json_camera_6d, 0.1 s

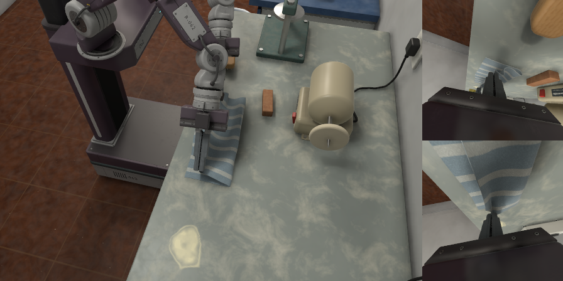R -29 62 853, -11 97 21, 98 14 -11, 2. L 23 -152 1011, -2 99 10, 100 2 -2, 2. Camera 772, 0 -59 -81
{"right": {"position": [-0.029, 0.062, 0.853], "rotation": [0.131, -0.194, 0.972, 0.985, 0.138, -0.105], "gripper": 0.002}, "left": {"position": [0.023, -0.152, 1.011], "rotation": [0.026, -0.102, 0.995, 0.999, 0.025, -0.023], "gripper": 0.002}}

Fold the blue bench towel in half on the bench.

{"right": {"position": [-0.039, 0.070, 0.864], "rotation": [0.131, -0.194, 0.972, 0.985, 0.139, -0.105], "gripper": 0.000}, "left": {"position": [0.011, -0.145, 1.023], "rotation": [0.026, -0.103, 0.994, 0.999, 0.028, -0.023], "gripper": 0.000}}
